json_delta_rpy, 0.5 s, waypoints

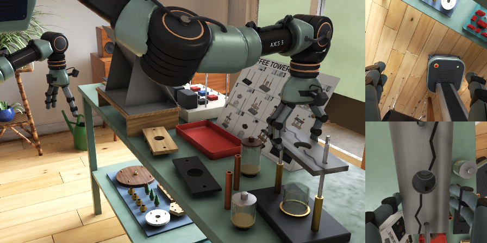R 439 -602 192, -1 0 -100, -83 56 1, 74, tips 0 -47 145, 12 44 146, -12 44 146. L 389 239 99, 0 0 -100, 0 -100 0, 126, tips 0 75 145, 12 -74 147, -12 -74 147. Base. Camera -308 -890 525, 72 59 -36, 63 -77 0

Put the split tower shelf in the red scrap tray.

{"right": {"position": {"x": -1.6, "y": 4.8, "z": 78.8}, "rotation": {"roll": -0.1, "pitch": 0.0, "yaw": 0.0}, "grip": 0.47, "thumb": {"thumb_x": 0.0, "thumb_y": 29.5, "thumb_z": -4.9}, "index": {"index_x": 0.0, "index_y": -24.8, "index_z": -4.0}, "middle": {"middle_x": 0.0, "middle_y": -24.8, "middle_z": -3.9}}, "left": {"position": {"x": 0.4, "y": -0.2, "z": -0.2}, "rotation": {"roll": 0.0, "pitch": 0.1, "yaw": 0.0}}, "base": {"forward": 0.1, "left": 0.0, "turn_left": 0.0}}
